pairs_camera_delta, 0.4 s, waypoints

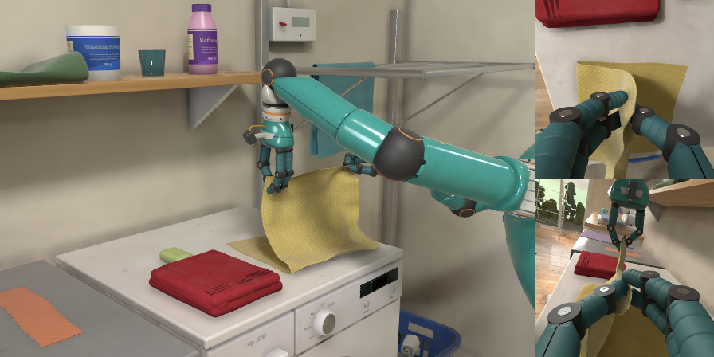R 198 -28 1349, -83 20 -53, -55 -48 68, 0, tips 0 -6 146, 12 6 147, -12 7 148. L 11 15 1220, -5 95 31, -61 -28 74, 0, tips 0 5 147, 12 -5 147, -12 -4 148. Camera 1317, 0 -97 -23

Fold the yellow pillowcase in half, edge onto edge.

R: position x=-14 y=+29 z=+26 rotation rx=-3.5 ry=+1.6 rz=-2.9 thumb thumb_x=+0 thumb_y=+15 thumb_z=-8 index index_x=+0 index_y=-11 index_z=-6 middle middle_x=+0 middle_y=-13 middle_z=-6 | L: position x=-12 y=+25 z=+21 rotation rx=-1.8 ry=+0.2 rz=-1.1 thumb thumb_x=+0 thumb_y=-17 thumb_z=-9 index index_x=+0 index_y=+11 index_z=-5 middle middle_x=+0 middle_y=+14 middle_z=-6
